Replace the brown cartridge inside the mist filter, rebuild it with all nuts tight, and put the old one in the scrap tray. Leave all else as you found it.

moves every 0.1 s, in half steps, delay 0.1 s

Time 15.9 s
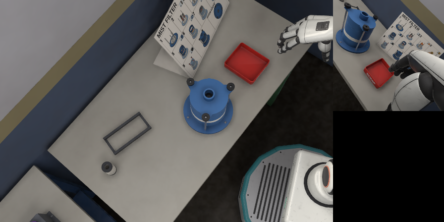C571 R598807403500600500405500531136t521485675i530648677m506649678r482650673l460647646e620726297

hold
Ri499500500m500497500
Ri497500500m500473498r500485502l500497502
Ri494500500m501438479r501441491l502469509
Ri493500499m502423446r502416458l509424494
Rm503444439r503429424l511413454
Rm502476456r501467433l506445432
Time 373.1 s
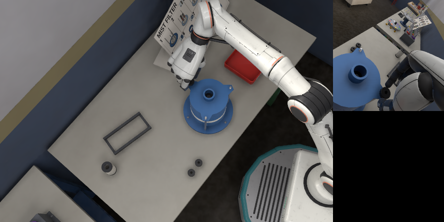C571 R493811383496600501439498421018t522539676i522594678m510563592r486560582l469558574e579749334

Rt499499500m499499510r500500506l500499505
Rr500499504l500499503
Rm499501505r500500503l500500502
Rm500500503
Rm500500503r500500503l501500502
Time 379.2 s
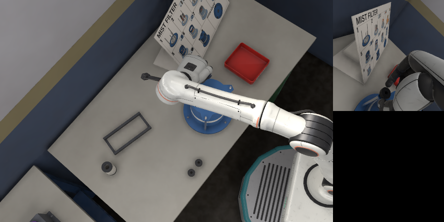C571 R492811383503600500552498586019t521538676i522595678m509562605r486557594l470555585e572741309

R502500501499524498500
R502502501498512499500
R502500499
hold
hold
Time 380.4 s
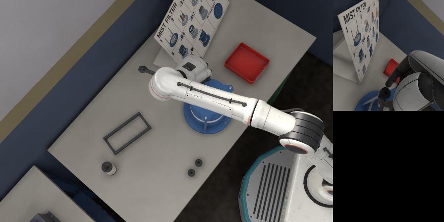C571 R492811383503600499561499579018t521539677i522594678m509562605r486557594l470555585e569744311

Ri500495500
Rt500504500i500495500
Rt500499500i500498500
Rt500503499i500496499r500500499l501500499
Rt501506498i501493497m500500496r500501497l501501497
Rt501510498i501490497r500500496l501501496
Rm500500495r500500496
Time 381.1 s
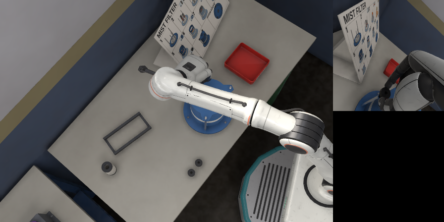C571 R492811383503600499561499579011t522543676i522589678m509562603r486557592l470556583e569745311

Rm500500495r500500496l501501496
Rr500500496
Rm500500496r500500496l500501497
Rm500500496r500501496l500500497
hold
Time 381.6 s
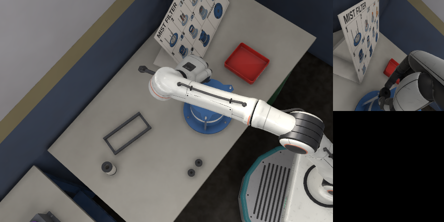C571 R492811383503600499561499579011t522543676i522589678m509562596r486557586l470557577e569745311

Rm500500496r499501496l500501497
Rm500500496l500501497
hold
Rm500501497r500502498l500501498
hold
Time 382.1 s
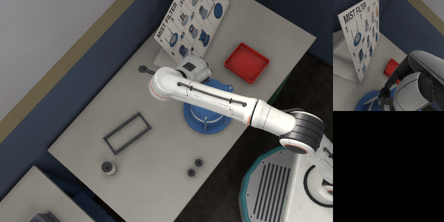C571 R492811383503600499561499579011t522544676i522589678m509563590r486558581l469559573e569745311

hold
Rm500501499r499502499
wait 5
R502498499500496500500
R502498499502484501500
R502498499502472501500
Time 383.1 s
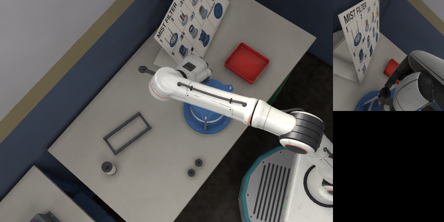C571 R492811383503600499559499581012t522543676i522589678m510564589r485561580l469559572e570743310

R502498499500468500500
R502498499500470500500
R502496499500470500500
R502496499502470501500
R502496499501468502500
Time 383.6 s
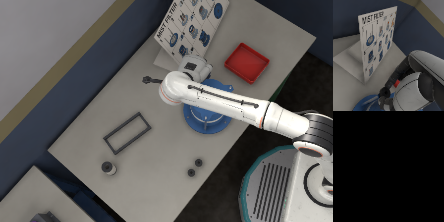C571 R492811383504600500533498594012t522544676i522589678m510564589r485561580l469559572e579737307

R502496499501468502500
R502496499499468502500
R502496499499468502500
R502496499501466502500
R502496499501466502500
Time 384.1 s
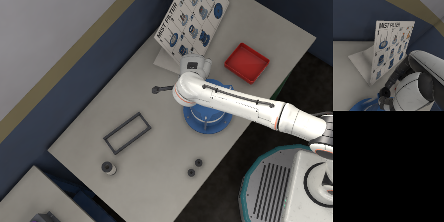C571 R492811383504600501503499600012t522544677i522589678m510564589r485561580l469559572e588732304

R502496501502468501500
R502496501502466501500
R502496499499466502500
R504498499499466502500
R502496499499466502500
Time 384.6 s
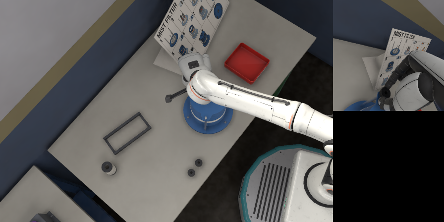C571 R492811383503600503471498596012t522543677i522589678m510564588r485561580l469559572e595730302

R502496499499464502500
R504498499501464502500
R504498499501466502500
R504496499499468502500
R502498499499470502500
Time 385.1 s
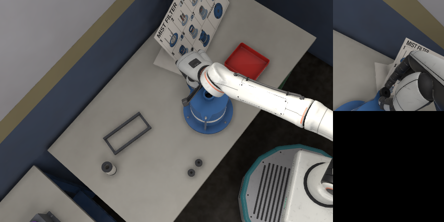C571 R492811382502600504441498580012t522544677i522589678m510564588r485561580l469559572e600728301

R502498499499474502500
R502496499499476502500
R502498501499476502500t499508497
R502498499499474502500
R502498499498476501500
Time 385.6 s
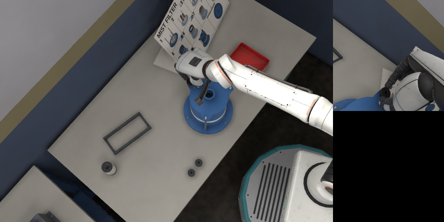C571 R492811382501600505422498563012t522543676i522589678m510564588r485561580l469559572e602728302

R502496501498476501500
R504496501500476500500
R504496499500476500500
R502498499499470502500
R502498499498460501500
